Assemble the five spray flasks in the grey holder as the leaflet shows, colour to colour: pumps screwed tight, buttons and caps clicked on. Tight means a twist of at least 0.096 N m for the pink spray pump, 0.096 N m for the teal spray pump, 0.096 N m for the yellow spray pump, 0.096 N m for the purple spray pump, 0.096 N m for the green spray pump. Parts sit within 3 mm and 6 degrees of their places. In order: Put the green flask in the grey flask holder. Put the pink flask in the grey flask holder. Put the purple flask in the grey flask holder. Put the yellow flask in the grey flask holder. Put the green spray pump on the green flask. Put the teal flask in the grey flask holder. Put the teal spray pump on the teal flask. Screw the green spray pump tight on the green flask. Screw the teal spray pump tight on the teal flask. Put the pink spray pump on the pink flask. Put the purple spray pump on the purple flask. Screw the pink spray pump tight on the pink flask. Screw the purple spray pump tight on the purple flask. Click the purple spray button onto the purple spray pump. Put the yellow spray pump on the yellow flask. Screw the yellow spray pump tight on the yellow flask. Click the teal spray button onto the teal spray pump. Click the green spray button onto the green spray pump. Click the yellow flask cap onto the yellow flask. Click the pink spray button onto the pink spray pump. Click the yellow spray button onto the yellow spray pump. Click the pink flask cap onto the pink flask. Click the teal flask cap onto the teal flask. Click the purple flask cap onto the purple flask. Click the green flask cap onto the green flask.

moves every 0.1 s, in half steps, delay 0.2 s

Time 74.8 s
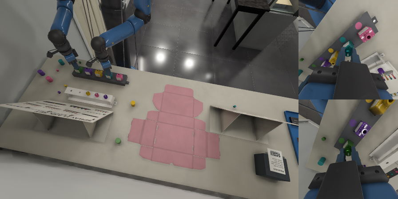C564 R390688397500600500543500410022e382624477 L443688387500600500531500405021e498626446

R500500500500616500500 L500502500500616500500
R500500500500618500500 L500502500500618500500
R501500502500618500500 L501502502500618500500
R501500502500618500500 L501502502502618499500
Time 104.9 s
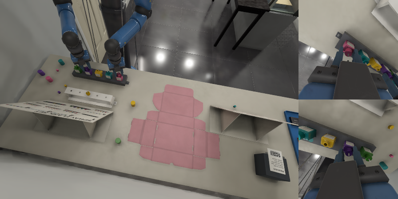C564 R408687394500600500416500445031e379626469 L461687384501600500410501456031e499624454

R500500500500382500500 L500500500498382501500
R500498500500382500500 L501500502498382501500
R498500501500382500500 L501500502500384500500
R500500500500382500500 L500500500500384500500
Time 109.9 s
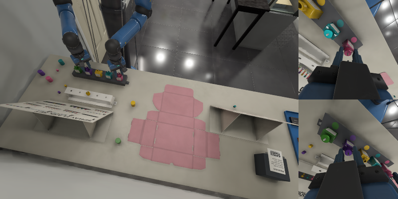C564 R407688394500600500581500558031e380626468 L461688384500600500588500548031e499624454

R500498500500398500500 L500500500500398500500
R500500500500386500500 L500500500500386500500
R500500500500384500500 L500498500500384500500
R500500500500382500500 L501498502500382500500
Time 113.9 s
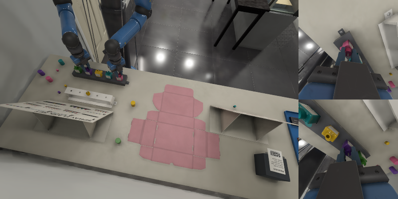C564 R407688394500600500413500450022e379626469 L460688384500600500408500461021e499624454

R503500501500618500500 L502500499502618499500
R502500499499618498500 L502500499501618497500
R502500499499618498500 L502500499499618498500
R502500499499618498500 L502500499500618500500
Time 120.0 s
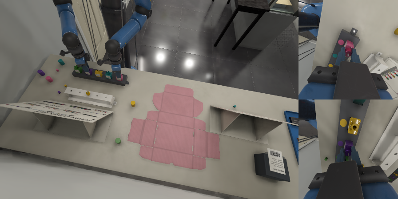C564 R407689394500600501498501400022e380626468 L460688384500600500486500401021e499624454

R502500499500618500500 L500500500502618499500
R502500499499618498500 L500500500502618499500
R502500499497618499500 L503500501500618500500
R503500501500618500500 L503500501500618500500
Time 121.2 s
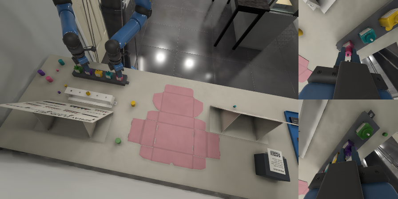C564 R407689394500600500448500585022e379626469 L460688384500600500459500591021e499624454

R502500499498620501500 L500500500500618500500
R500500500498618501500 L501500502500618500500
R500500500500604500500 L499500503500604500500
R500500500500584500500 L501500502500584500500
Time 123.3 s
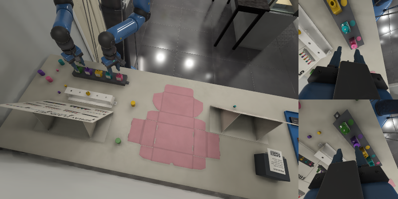C564 R398678386500600500549500587041e382626464 L453674378500600499565501576042e495626445

R432536445500406500505 L443510453500416500500
R432536447498406501500 L444508455500416500500
R432536445498406501500 L443508453500416500500
R429538444498404501500 L441508452500412500500
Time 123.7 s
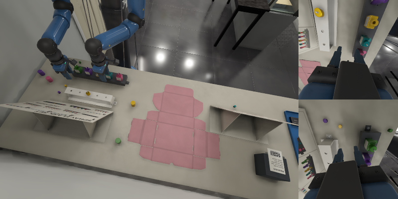C564 R383686374500600500480500598036e383626454 L440676367501600500506500600042e486626432

R431538443498406501500 L438510449499408503500
R440534450501416502500 L437510447499408503500
R451526461501432502500 L440508450500412500500
R467516474498454501500 L450506459500424500500
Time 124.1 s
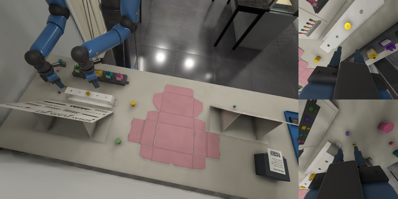C564 R368694362501600500423500563036e381625441 L427678356500600500442500581042e476624420

R482508486498474501500 L463504469498442501500
R494502496498488501500 L476502481498462501500
L488500490499476503500
L495500498
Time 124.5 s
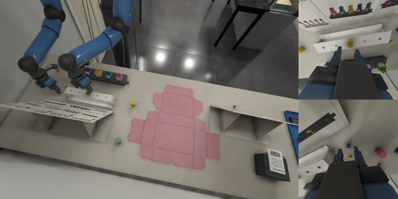C564 R363697358501600500410501543036e379624436 L418680349501600500412501547042e468620411

L499500498500498500500
L500500500
hold
hold
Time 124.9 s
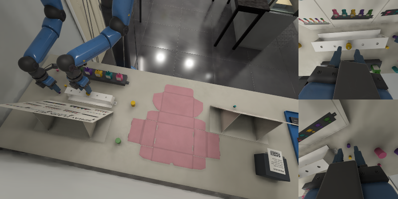C564 R363696359500600499410501543036e379624436 L417680349500600500410500543042e468620410

hold
R501514502 L499514503
R501528502 L499528503
R500536500 L498534501
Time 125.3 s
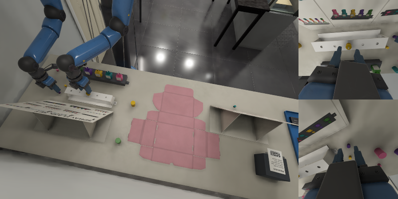C564 R363698359500600499410501543036e379624436 L417681349500600500410500543042e468620411

R500538500 L497534499
R500532500 L500530500
R500522500 L501522502
hold
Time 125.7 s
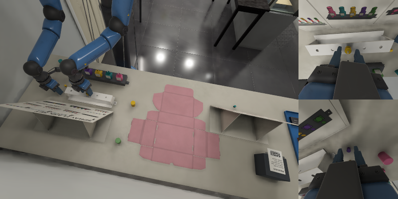C564 R363706359501600500410501543036e378623434 L417689349501600500410500543042e467619410

hold
R501498502500500500471 L500500500500500500470
hold
R500500500
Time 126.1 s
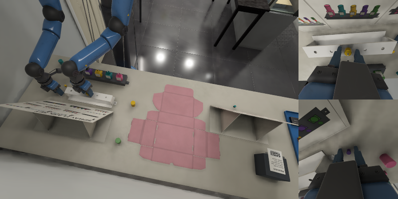C564 R363707359500600499410501543036e378623433 L417690349500600500410500543042e467619410

hold
hold
hold
R500496500 L501496502
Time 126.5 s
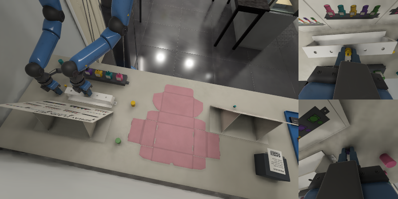C564 R363707359501600499410501543013e378623433 L417690349501600500410500543022e467619410

R500480500 L500482500
R500464500 L500466500
R500456500 L501446502
R499458503 L501436502
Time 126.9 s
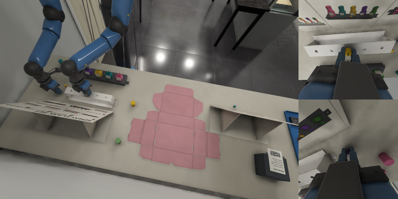C564 R363703359500600499410501543013e379623435 L417686349500600500410500543021e467620410

R501474502 L500444500
L500458500
L500476500
hold
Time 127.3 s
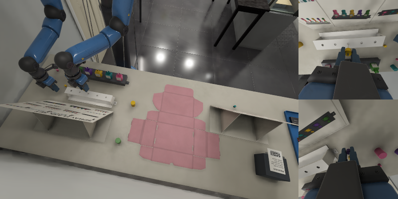C564 R363697359500600499410501543013e379624436 L417674349500600500410500543021e468620411

hold
hold
R488492518 L502498510500486500500
R471484537 L505496524500468500500
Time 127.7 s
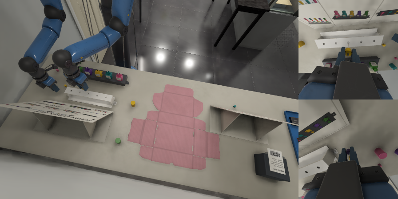C564 R363697359501600500410501543013e379624436 L417673349501600500410500543021e467620410

R453474561 L507494540500446500500
R438466579 L510492554500426500500
R428462592 L512490566500410500500
R425462595 L515488573500400500500
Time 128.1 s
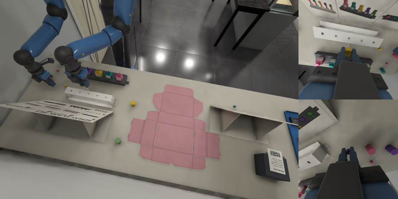C564 R353692371501600499410501543013e380626447 L418672357500600500400500505021e471622416

R430464591 L515488573500396500500
R438468579 L515490573500396500500
R455478556 L515490572500396500500
R471486535 L515492572503396501500
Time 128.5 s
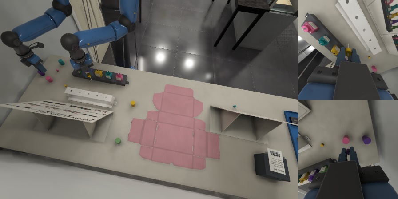C564 R340685388501600499410502543013e382626456 L421670371500600500419500442021e477625424

R485494517 L512494566503406501500
L511498556500420500500
L506508538500444500500
L504514522502466499500
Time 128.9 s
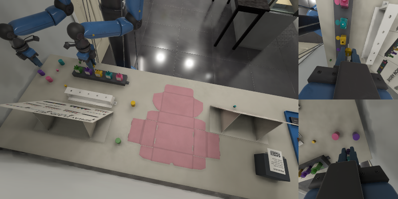C564 R335682395501600499410501543013e384626458 L425668387500600500485500401021e487626435

L502510510502484499500
hold
hold
hold
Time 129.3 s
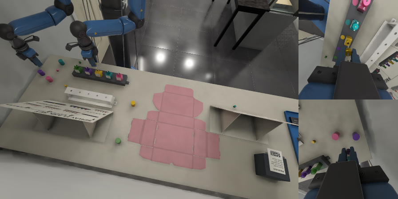C564 R335682395500600499410501543013e384626458 L425670390500600500501500400021e489626436

hold
L499500503
L497504503
L498518501
L500530500
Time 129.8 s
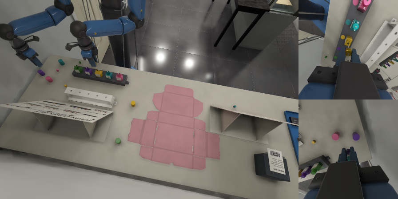C564 R335682395500600499410501543013e384626458 L425671391500600500501500400021e489626436

L500542500
L500550500
L500548500
L500540500
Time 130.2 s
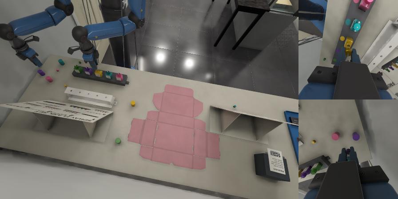C564 R335682395500600499410501543013e384626458 L425680391501600501501501400021e489626437

L500530500
L500520500
L500510500
hold
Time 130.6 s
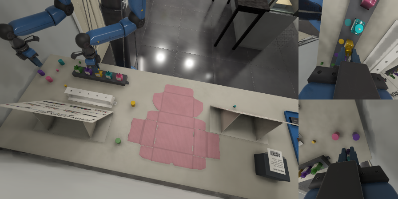C564 R335682395500600499410501543013e384626458 L425687391500600501501501400021e489626437

hold
L500504500500498500500
hold
L500504500500500500500
L500504500500506500500
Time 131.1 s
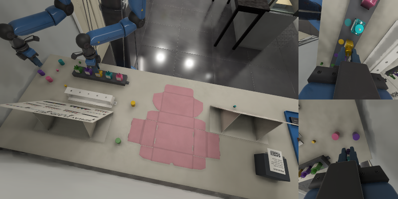C564 R335682395500600499410501543013e384626458 L425687391500600500502500400021e490626437

L500504500500532500500
L500504500500564500500
L500506500500592500500
L501506502500610500500
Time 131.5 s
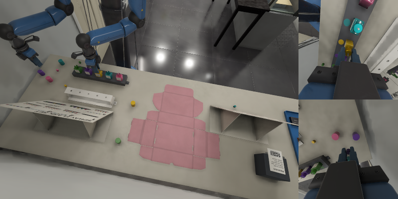C564 R335682395500600499410501543013e384626458 L425687391500600500485500401021e490626437

L501506502500618500500
L500506500500620500500
L500506500500620500500
L500506500500618500500
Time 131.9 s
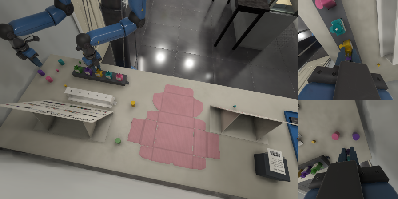C564 R335682395500600499410501543013e384626458 L425687391500600500417500444021e490626437

L502506499500618500500
L502506499500620500500
L500506500500620500500
L500506500500620500500
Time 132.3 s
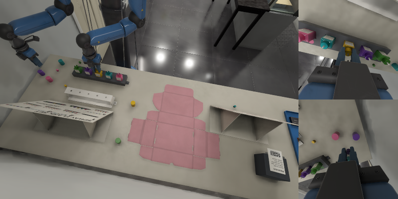C564 R335682395500600499410501543013e384626458 L425687391500600500404500529021e490626437

L502504499500620500500
L502504499500618500500
L500504500499618498500
L500502500499620498500
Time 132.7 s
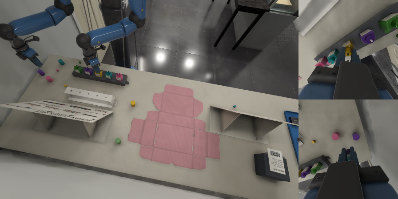C564 R335682395500600499410501543013e384626458 L425687391500600500463500593021e490626437

L500502500500620500500
L502502499500620500500
L500502500500618500500
L500500500500618500500
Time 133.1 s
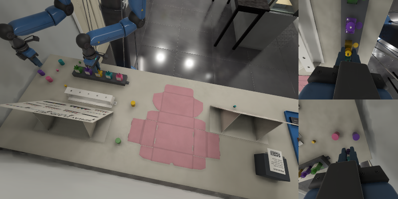C564 R335682395500600499410501543013e384626458 L425687391500600500550500587021e490626437

L500500500500620500500
L500500500500616500500
L500500500500600500500
L500498500500580500500
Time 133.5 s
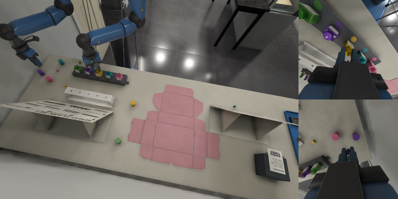C564 R335682395500600499410501543013e384626458 L425687391500600500599500515021e490626437

L500498500500546500500
hold
hold
hold
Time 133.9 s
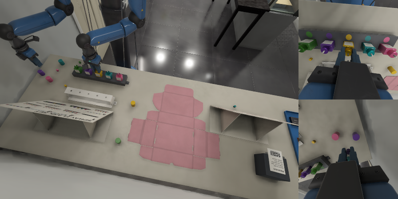C564 R335682395500600499410501543013e384626458 L425687391500600500595500467021e490626437

L500500500500500500515
L500500500500500500510
hold
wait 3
L500500500500484500500
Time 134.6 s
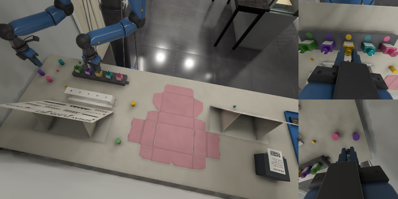C564 R335682395500600499410501543013e384626458 L425687391500600500595500467031e490626437

L500500500500452500500
L500500500500422500500
L500500500500398500500
L500500500500386500500
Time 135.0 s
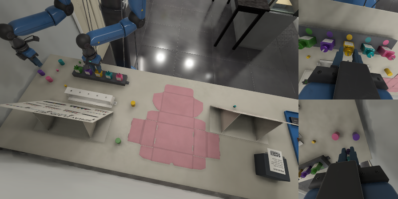C564 R335682395500600499410501543013e384626458 L425687391500600500600500491031e490626437

L501498502500384500500
L501498502500382500500
L500500500500382500500
L502500499500382500500
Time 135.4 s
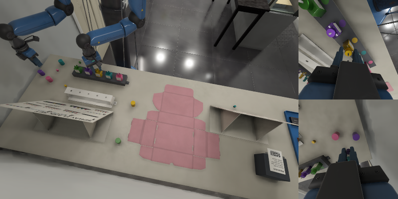C564 R335682395500600499410501543013e384626458 L425687391500600500572500569031e490626437

L500500500500382500500
L500500500500382500500
L500500500500382500500
L500500500500382500500
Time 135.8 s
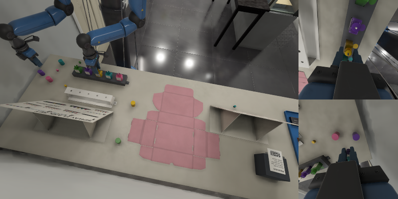C564 R335682395500600499410501543013e384626458 L425687391500600500491500600031e490626437

L501500502500382500500
L501498502500382500500
L500498500500382500500
L500500500500382500500
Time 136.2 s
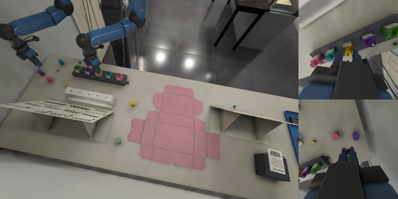C564 R335682395500600499410501543013e384626458 L425687391500600500416500554031e490626437

L500500500500382500500
L500500500500384500500
L500500500501382502500
L500500500501382502500
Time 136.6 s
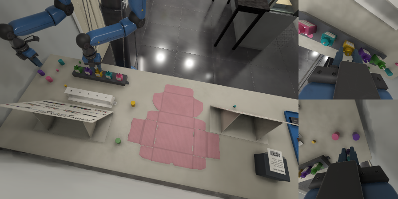C564 R335682395500600499410501543013e384626458 L425687391501600500405501469031e490626437

L500500500500382500500
L500498500500392500500
L500498500500408500500
L500500500500438500481
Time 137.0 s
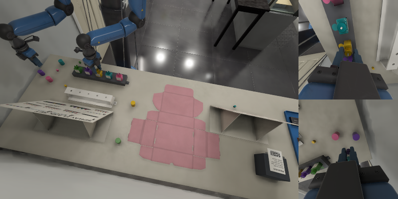C564 R335682395500600499410501543013e384626458 L425687391500600500464500407031e490626437

L500500500500472500500
hold
hold
hold
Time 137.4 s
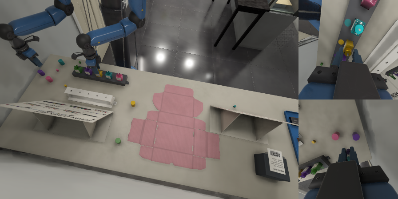C564 R335682395500600499410501543013e384626458 L425687391500600500501500400031e490626437

hold
L500500500500518500500
L500500500500548500500
L500500500500578500500
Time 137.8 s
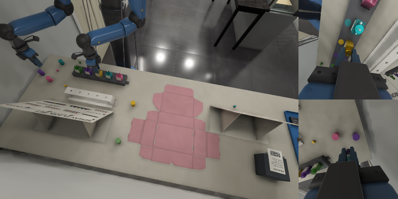C564 R335682395500600499410501543013e384626458 L425687391500600500500500400022e490626437

L500500500500602500500
L500500500500614500500
L500500500500618500500
L500500500500618500500
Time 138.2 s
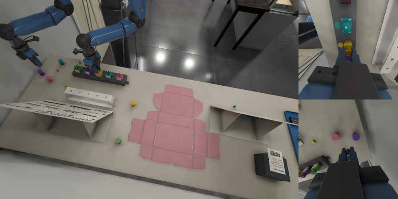C564 R335682395500600499410501543013e384626458 L425687391500600500440500420021e490626437

L500500500500618500500
L500500500500618500500
L500500500500618500500
L500500500500618500500
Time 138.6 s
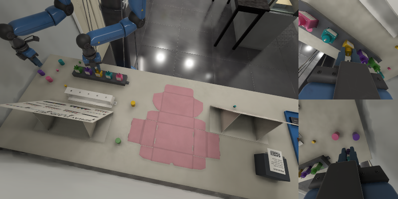C564 R335682395500600499410501543013e384626458 L425687391500600500400500497021e490626437

L500500500500618500500
L500500500498618501500
L500500500498618501500
L500500500500618500500
